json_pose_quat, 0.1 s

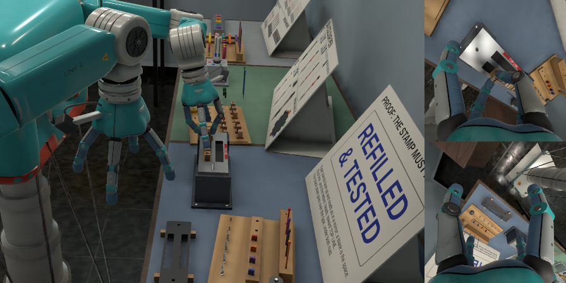R 340 -319 251, 0 0 -100, 0 100 0, 126, tips 0 -73 123, 72 0 123, 0 72 123, -72 0 123. L 439 69 124, 25 -7 -97, 97 9 24, 7, tips 0 10 123, 76 0 121, 0 -10 123, -75 0 122. Base. Camera 516 -965 678, -5 87 -49, 100 9 5
{"right": {"position": [0.340, -0.319, 0.251], "rotation": [0.001, 0.000, -1.000, 0.000], "gripper": 0.126, "thumb": [0.000, -0.073, 0.123], "index": [0.072, 0.000, 0.123], "middle": [0.000, 0.072, 0.123], "ring": [-0.072, 0.000, 0.123]}, "left": {"position": [0.439, 0.069, 0.124], "rotation": [0.114, 0.672, 0.729, 0.059], "gripper": 0.007, "thumb": [0.000, 0.010, 0.123], "index": [0.076, 0.000, 0.121], "middle": [0.000, -0.010, 0.123], "ring": [-0.075, 0.000, 0.122]}, "base": [0.000, 0.000, 0.000]}

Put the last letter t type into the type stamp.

{"left": {"position": [0.437, 0.066, 0.115], "gripper": 0.000, "thumb": [0.000, 0.001, 0.118], "middle": [0.000, 0.003, 0.116]}}
